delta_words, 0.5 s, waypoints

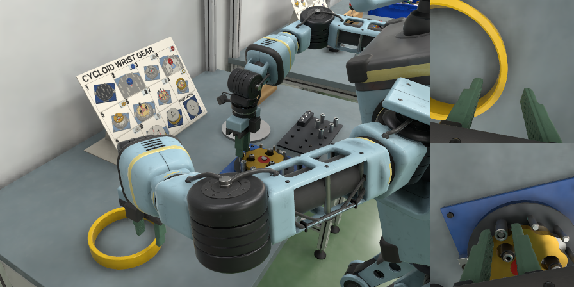R 76 621 925, 0 100 0, 55 0 84, 24. L -144 622 599, 0 100 0, 84 0 -55, 47. Base. Camera 688, 0 54 84, 100 0 0

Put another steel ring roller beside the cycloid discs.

R right 168 up 15 away 101 L right 0 B500500500
